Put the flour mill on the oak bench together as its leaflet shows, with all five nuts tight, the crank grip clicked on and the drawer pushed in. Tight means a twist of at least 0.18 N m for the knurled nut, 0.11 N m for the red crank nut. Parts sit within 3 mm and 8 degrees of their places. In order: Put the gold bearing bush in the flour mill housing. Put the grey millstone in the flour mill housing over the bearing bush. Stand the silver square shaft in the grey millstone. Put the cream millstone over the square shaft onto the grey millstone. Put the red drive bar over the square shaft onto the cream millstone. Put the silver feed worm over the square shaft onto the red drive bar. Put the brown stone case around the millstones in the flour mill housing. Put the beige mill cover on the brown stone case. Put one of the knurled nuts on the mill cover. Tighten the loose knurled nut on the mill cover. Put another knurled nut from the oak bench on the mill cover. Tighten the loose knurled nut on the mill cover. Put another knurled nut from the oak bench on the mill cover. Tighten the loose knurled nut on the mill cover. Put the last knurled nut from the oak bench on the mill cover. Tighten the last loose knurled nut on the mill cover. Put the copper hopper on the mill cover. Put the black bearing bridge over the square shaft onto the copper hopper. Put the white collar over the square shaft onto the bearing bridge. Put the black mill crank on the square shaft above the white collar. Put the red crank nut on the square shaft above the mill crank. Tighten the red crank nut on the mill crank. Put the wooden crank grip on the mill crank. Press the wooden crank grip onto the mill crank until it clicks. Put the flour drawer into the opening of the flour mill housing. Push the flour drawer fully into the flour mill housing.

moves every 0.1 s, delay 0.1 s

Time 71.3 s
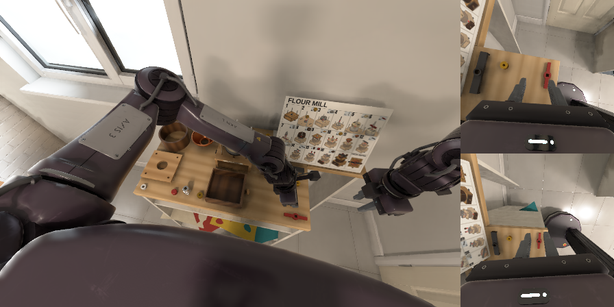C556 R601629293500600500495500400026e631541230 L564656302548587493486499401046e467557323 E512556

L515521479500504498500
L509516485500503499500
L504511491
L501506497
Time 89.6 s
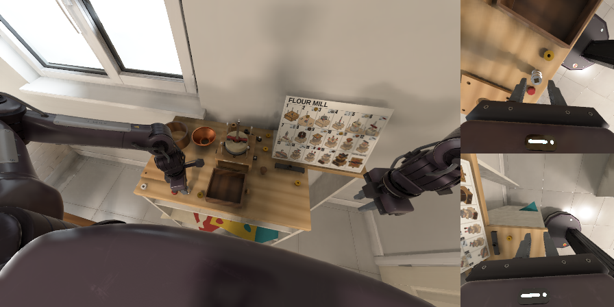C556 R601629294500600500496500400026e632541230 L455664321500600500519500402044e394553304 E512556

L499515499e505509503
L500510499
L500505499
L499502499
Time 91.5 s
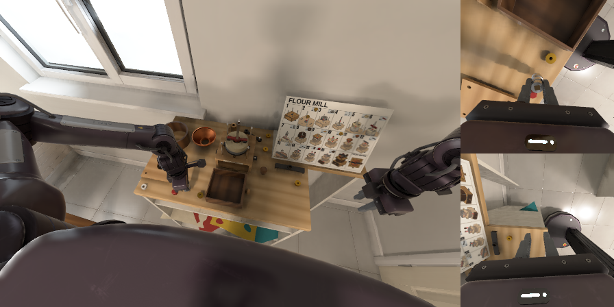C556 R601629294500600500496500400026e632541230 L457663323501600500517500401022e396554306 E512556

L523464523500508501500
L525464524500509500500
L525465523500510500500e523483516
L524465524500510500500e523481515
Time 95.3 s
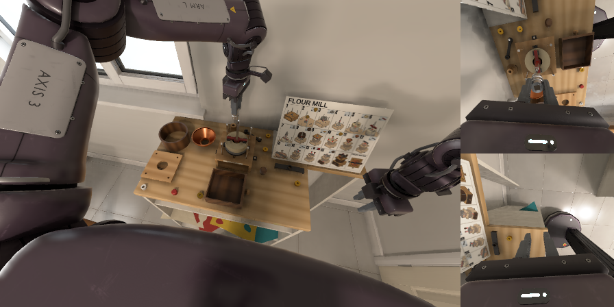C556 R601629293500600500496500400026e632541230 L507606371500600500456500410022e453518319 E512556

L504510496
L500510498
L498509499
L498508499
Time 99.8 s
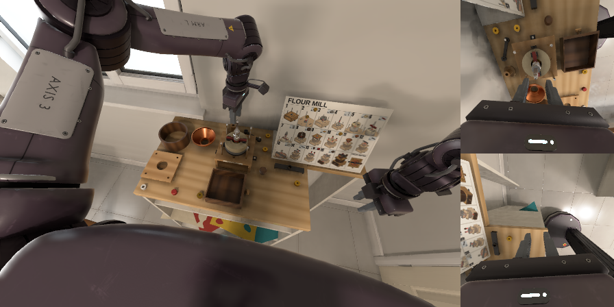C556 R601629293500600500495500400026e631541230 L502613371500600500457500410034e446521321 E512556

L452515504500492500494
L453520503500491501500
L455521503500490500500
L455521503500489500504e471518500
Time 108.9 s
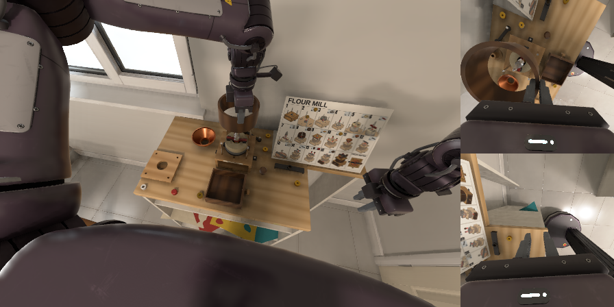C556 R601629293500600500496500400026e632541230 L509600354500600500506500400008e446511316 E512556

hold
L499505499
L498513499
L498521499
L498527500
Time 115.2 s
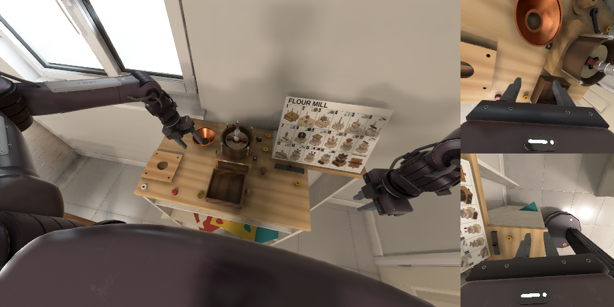C556 R601629293500600500496500400026e632541230 L461643360539592492592463513066e398546307 E512556

L476506502488477496500
L476507502487477496500
L476507502487477496500
L475507502486478496500
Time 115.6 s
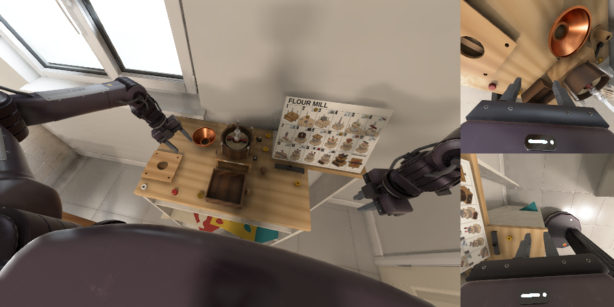C556 R601629293500600500496500400026e632541230 L449647362549587490575465556066e393551303 E512556

L473508503486478496500
L473509503485478497500
L472510503484478497500
L472511503485479497500
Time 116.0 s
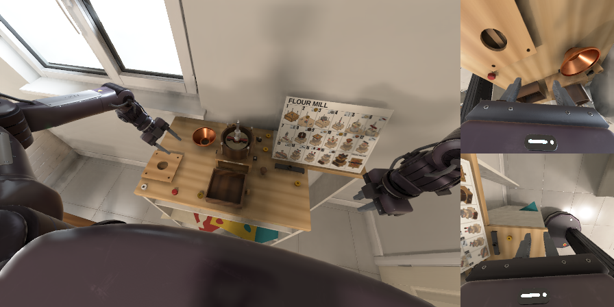C556 R601629293500600500496500400026e632541230 L438650364556582488552476582066e393555303 E512556

L472514503485481497500
L475516502486483497500
L480517502488486498500
L487515501492491499500e519515512
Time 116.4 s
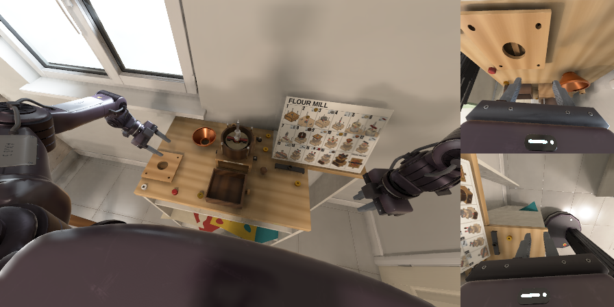C556 R601629293500600500496500400026e632541230 L426657365563576488525495597066e398561307 E512556

L494511500
L498507498
hold
hold
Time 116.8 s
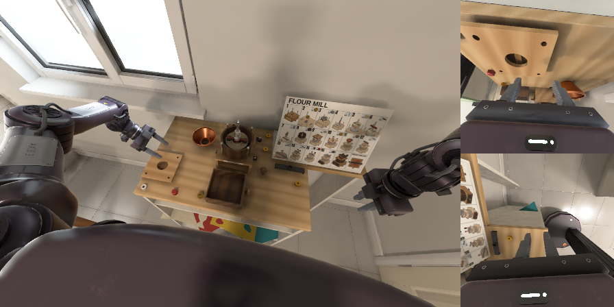C556 R601629293500600500496500400026e632541230 L423662365564575487520500598066e403565310 E512556

hold
hold
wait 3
L501498498
hold
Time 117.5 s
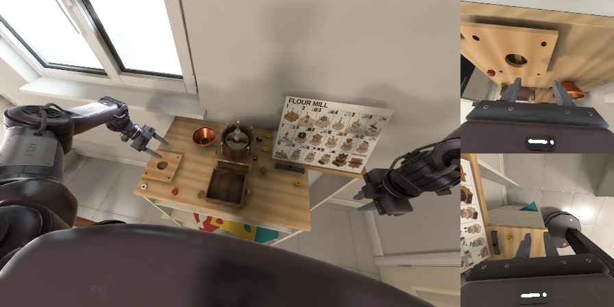C556 R601629293500600500496500400026e632541230 L424662365564575487520499598066e403565310 E512556

L501499498
hold
hold
L500505498
L500511497
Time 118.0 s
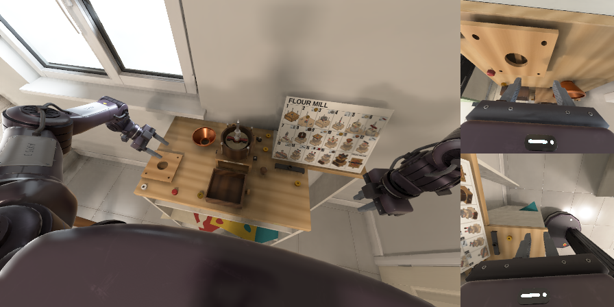C556 R601629293500600500496500400026e632541230 L424663365564575487520499598066e403566310 E512556

L500516498
L501520498
L501519498
L501514499500499500500
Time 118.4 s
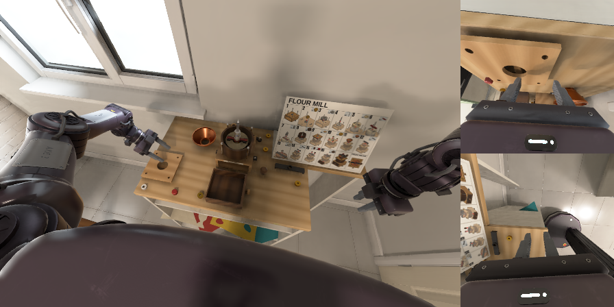C556 R601629293500600500496500400026e632541230 L424670365564575487520500598066e407571311 E512556

L500509499
L500505498
hold
L500500498
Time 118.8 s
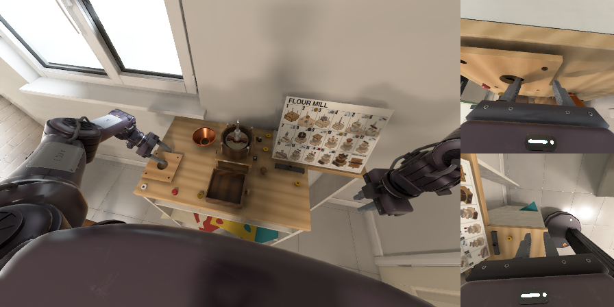C556 R601629293500600500496500400026e632541230 L424674365565575487520500598066e410575311 E512556

hold
L501499499500500500471
hold
hold
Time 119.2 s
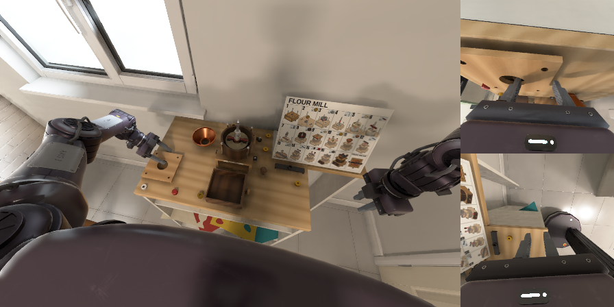C556 R601629293500600500496500400026e632541230 L424675365565575487519500598066e411576311 E512556

hold
hold
hold
hold
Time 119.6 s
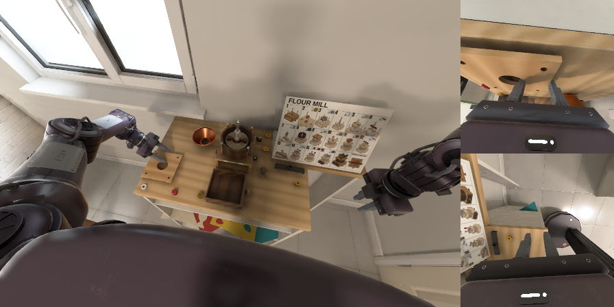C556 R601629293500600500496500400026e632541230 L424675365565575487519500598048e411576311 E512556

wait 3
L500493498
L500485498
L501473498
L505462498
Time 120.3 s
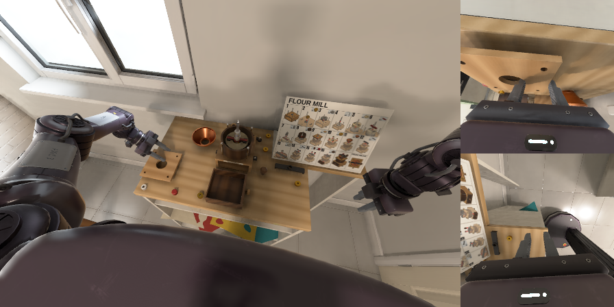C556 R601629293500600500496500400026e632541229 L424668365564575488519499598048e406570310 E512556

L510455499
L516453501
L524455503
L531459504
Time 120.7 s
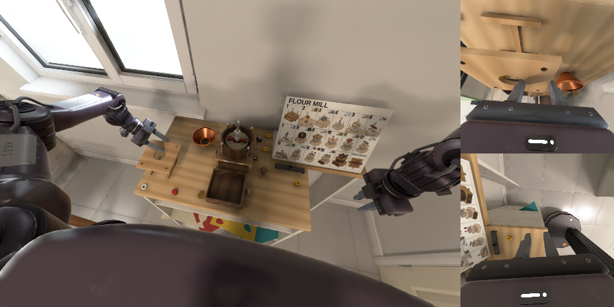C556 R601629293500600500496500400026e632541230 L429651366564576488519499598048e399560307 E512556

L536463505
L538468505
L541472506
L543473507
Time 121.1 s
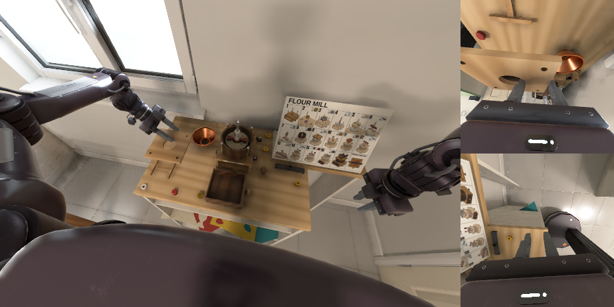C556 R601629293500600500496500400026e632541230 L447635370564575488519500598048e396554306 E512556

L543474507
L543474507
L543474507
L542475506e518491514
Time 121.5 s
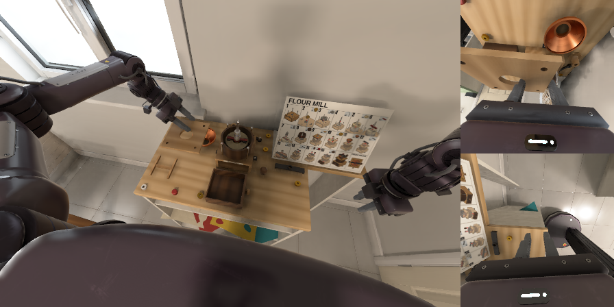C556 R601629293500600500496500400026e632541230 L466624374564575487519500598048e401552310 E512556

L542475506
L542474507
L542474507
L542475507
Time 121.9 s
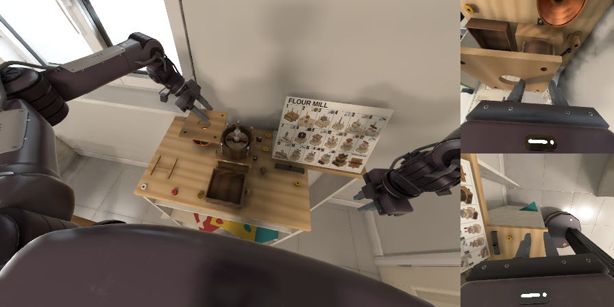C556 R601629293500600500496500400026e632541230 L485613378564575487519500598048e410548316 E512556

L543476507
L544479507
L542488507
L538498506
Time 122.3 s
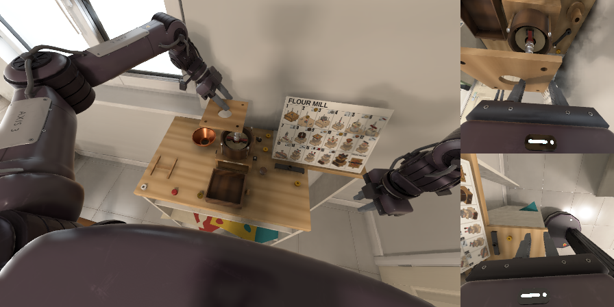C556 R601629293500600500496500400026e632541229 L505605381564575487520500598048e424546323 E512556

L525510503
L510519501
L501517499
L498510498
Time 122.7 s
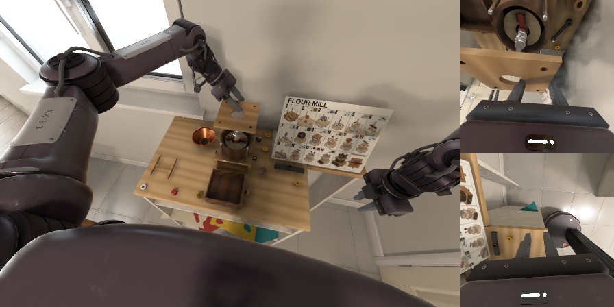C556 R601629293500600500496500400026e631541229 L512610383564576487519500598048e430548324 E512556

L498503498
hold
hold
hold
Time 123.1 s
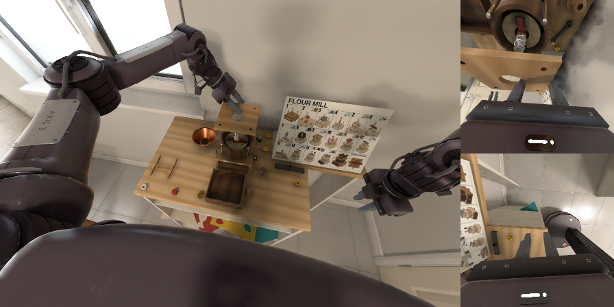C556 R601629293500600500496500400026e632541229 L512612383565575488519500598048e430549324 E512556

hold
L497500498
hold
hold
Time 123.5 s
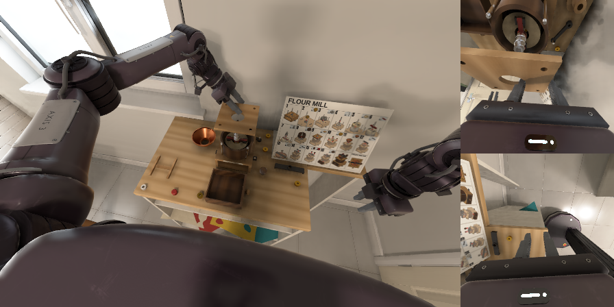C556 R601629293500600500496500400026e632541229 L512612383564575487519500598048e430549324 E512556

hold
hold
hold
L498499498
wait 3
L499503498
L499509498
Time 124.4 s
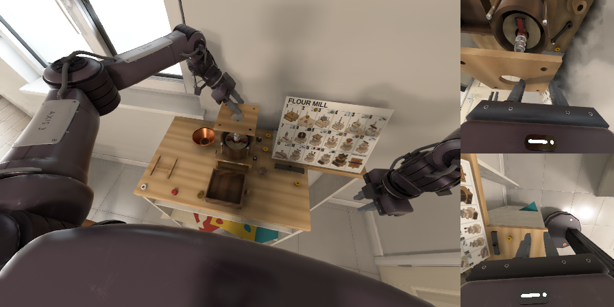C556 R601629293500600500496500400026e632541229 L512613383565575487519500598048e430549324 E512556

L499517498
L499522498
L499525498
L499525499
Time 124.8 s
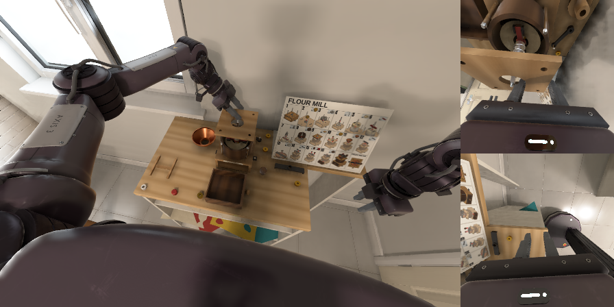C556 R601629293500600500496500400026e632541229 L512621383564575487520500598048e431553324 E512556

L499524498
L498521498
L498517498
L498512498
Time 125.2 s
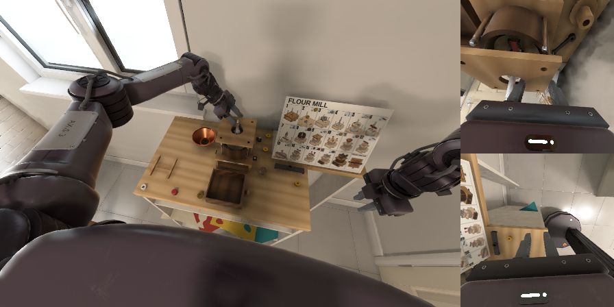C556 R601629293500600500496500400026e632541229 L512632383565575487520500598048e433558324 E512556

L499507498
L499505498
hold
hold
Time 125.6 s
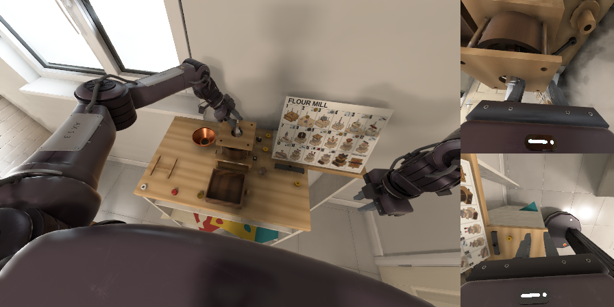C556 R601629293500600500496500400026e632541229 L512636383564575487519500598048e434560324 E512556

hold
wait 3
L499502498
L499506498
L499509498
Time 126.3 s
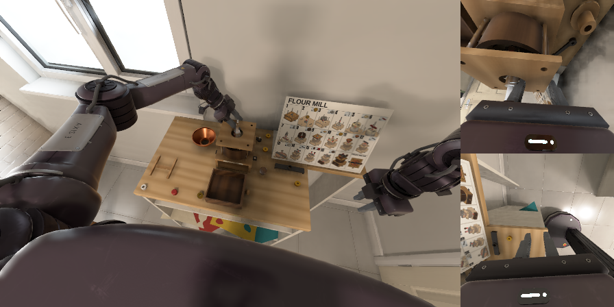C556 R601629293500600500496500400026e632541229 L512637383564575487519500598048e435561324 E512556

L499510498
L498508499500499500500
L498506498
hold
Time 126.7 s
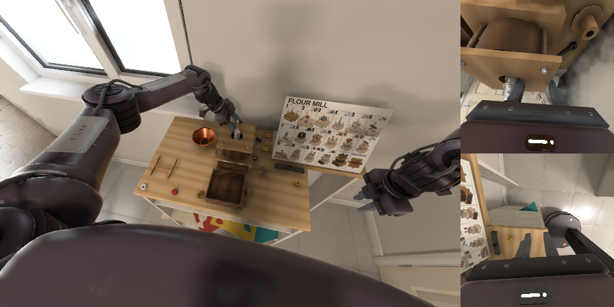C556 R601629293500600500496500400026e632541229 L512641383564575488519500598048e436563324 E512556

L499500498
hold
hold
hold
hold
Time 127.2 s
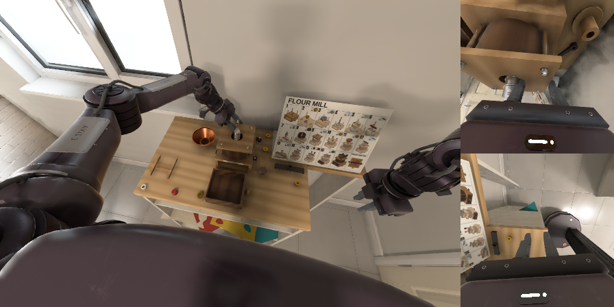C556 R601629293500600500496500400026e632541230 L512641383565575488519500598048e437563324 E512556

L499500499500500500514
L499500499500500500505
hold
hold
L499499498
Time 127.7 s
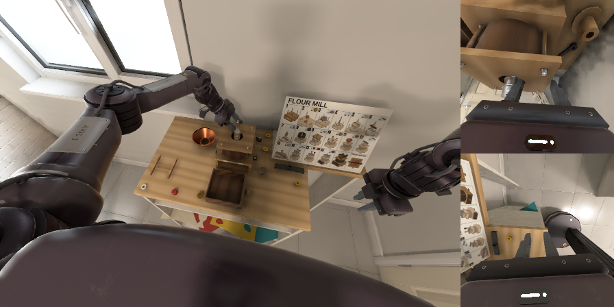C556 R601629293500600500496500400026e632541230 L512641383565575488519500598061e437563324 E512556

L499493499
L498486501
L495479506
L491474510
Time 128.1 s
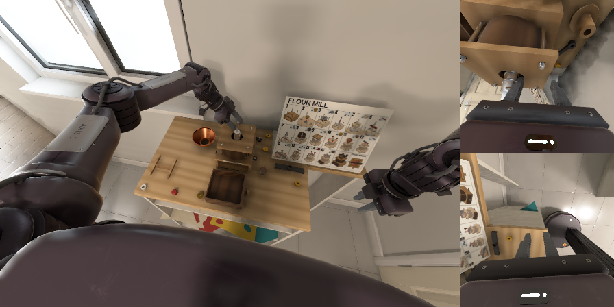C556 R601629293500600500496500400026e632541229 L512638384564575488519500598053e437562324 E512556

L490469507501500505500
L491467503502500510500e506471503
L493470500503500514500
L494475498503500516500
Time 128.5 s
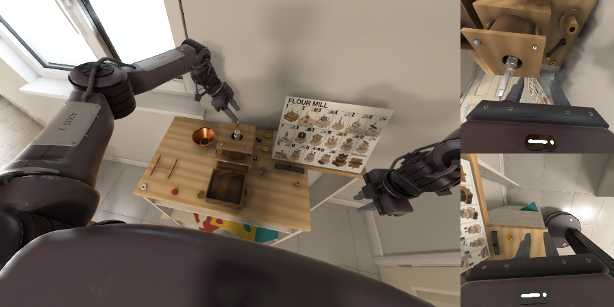C556 R601629293500600500496500400026e632541229 L508624388556582490519500598053e438552325 E512556

L496478498503501517500
L496480499503500518500
L495480498503500518500
L494480498503500518500e542475493
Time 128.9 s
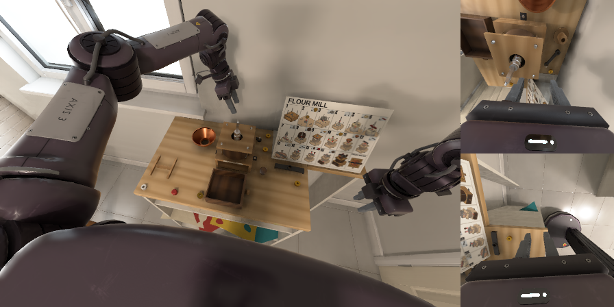C556 R601629293500600500496500400026e632541229 L506615388533594494519500598053e446541326 E512556

L494479498503500518500e543476490
L494478498504500516500e544484489
L495480498503500513500e540489488
L495485498502500510500e533494489
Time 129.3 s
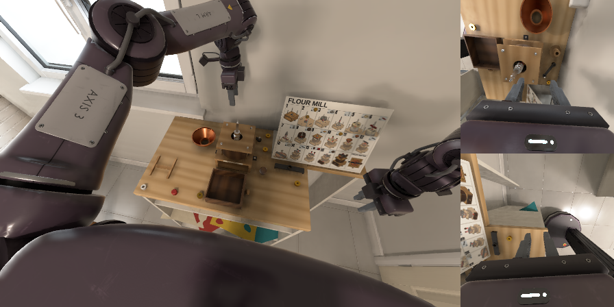C556 R601629293500600500495500400026e631541229 L505606389508600498519500598053e462530322 E512556

L496495498501500506500e520501494
L497505498
L496507497
L497503497
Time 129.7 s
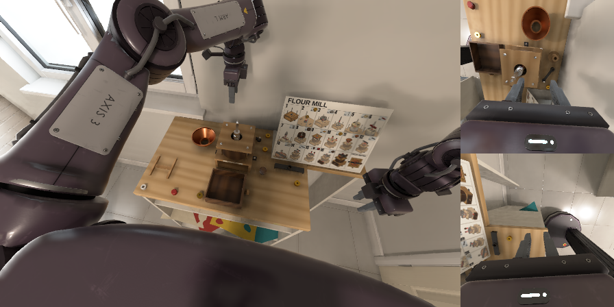C556 R601629293500600500495500400026e631541230 L504604389500600499519501598053e469528320 E512556

hold
hold
hold
hold
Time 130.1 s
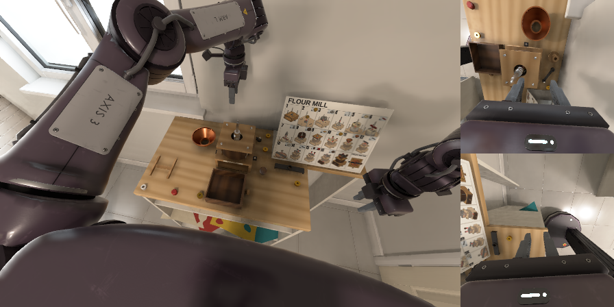C556 R601629293500600500496500400026e631541229 L504604389500600499519501598053e469528320 E512556

L497500497
L496500496
hold
L497500497
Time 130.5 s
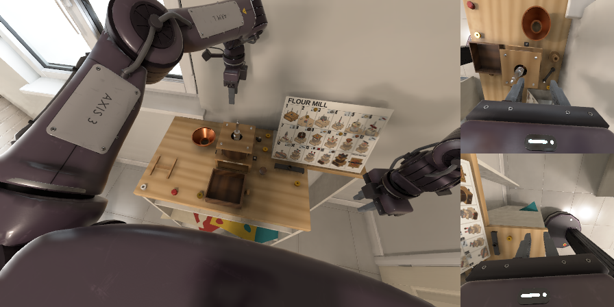C556 R601629293500600500495500400026e631541229 L504605388500600499519501598053e469528320 E512556

hold
hold
B500500497
B500500487
B499500473
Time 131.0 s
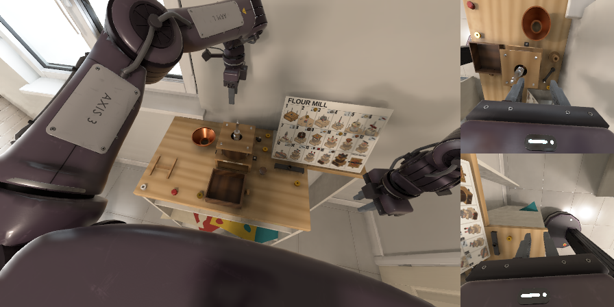C556 R601629293500600500496500400026e631541229 L504605388500600499519501598053e469528320 E512556

B499501459
B499501448
B499501440
B499501434
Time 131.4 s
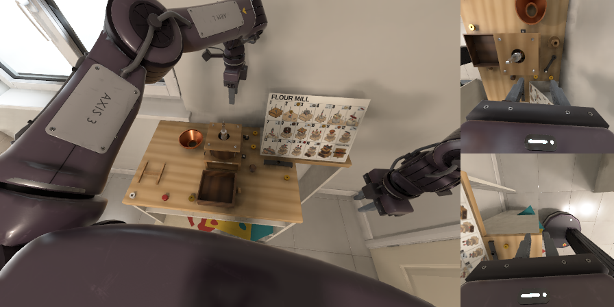C556 R601629293500600500495500400026e632541229 L504605388500600499519501598053e469528320 E512556

B499501429
B499501428
B499501431
B499501436
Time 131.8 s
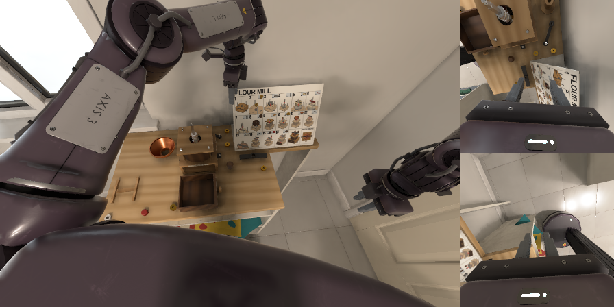C556 R601629293500600500495500400026e631541229 L504605388500600499519501598053e468528320 E512556

B499501443
B499501453
B499501466
B499500479
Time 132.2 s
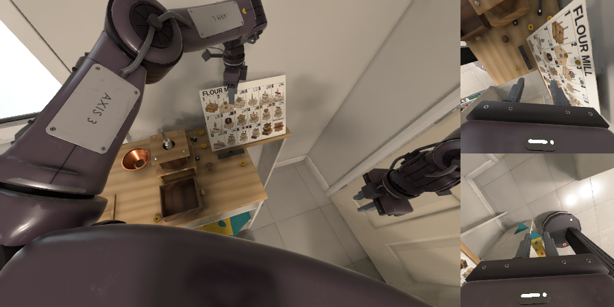C556 R600629293500600500495500400026e631541230 L504605388500600499519501598053e468528320 E512556

hold
hold
hold
hold
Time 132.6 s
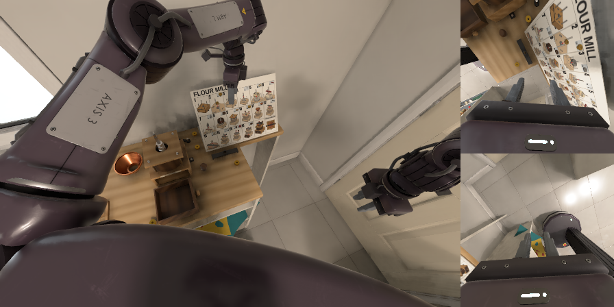C556 R601629293500600500496500400026e631541230 L504605388500600499519501598053e468528320 E512556

hold
hold
E510500
E535500
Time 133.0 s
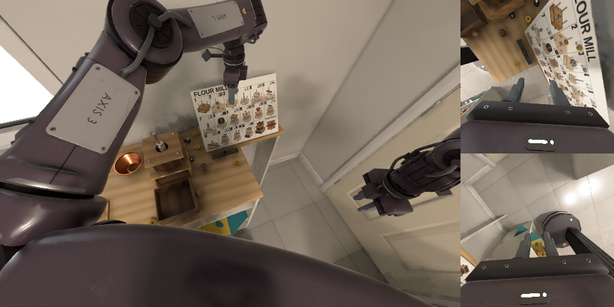C556 R601629293500600500496500400026e631541229 L504605388500600499519501598053e468528320 E512556

E567500
E591500
E597500
E581500
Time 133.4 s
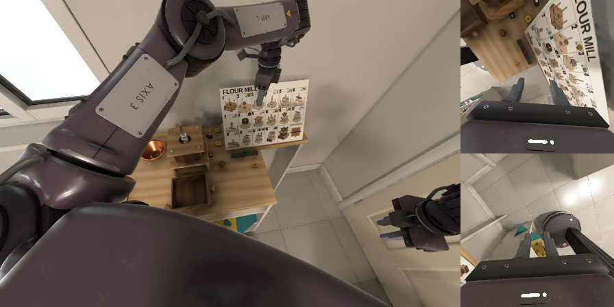C556 R611629269500600500472500404026e626541199 L539605384500600499541501591053e489528325 E526556

E551500
hold
hold
hold
